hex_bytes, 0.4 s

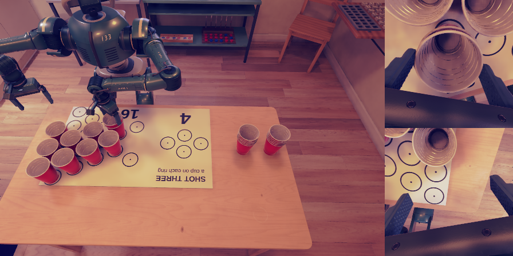R -683 724 649, 0 100 0, -94 0 -33, 110. L -382 827 654, 0 100 0, -81 0 59, 90. Base. Camera 975, 1 81 58, 100 -1 0

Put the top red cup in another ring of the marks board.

8008008008008008000008048057B5800800800314800800800
